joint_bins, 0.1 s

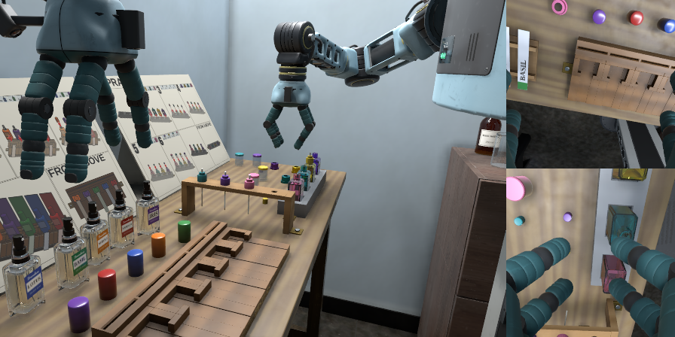R joints 45 61 -50 129 -106 102 67, 369 -222 139, -1 0 -100, -99 13 1, 29, tips 18 -22 131, 19 23 131, -19 23 131, -19 -23 131. L joints 88 49 -80 83 -93 98 -56, 538 284 220, 0 0 -100, 0 -100 0, 112, tips 19 66 131, 19 -66 131, -19 -66 131, -19 66 131. Torso joints 693. Base. Camera 349 613 301, 11 -96 -27, -99 -13 4

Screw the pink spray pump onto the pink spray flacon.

133 121 123 124 127 129 93 66 128 128 128 128 128 128 128 128 128 128 128 128 128 128 128 128 128 128 128 255 128 128 128 128 128 128 128 128 128 128 128 128 128 128 128 128
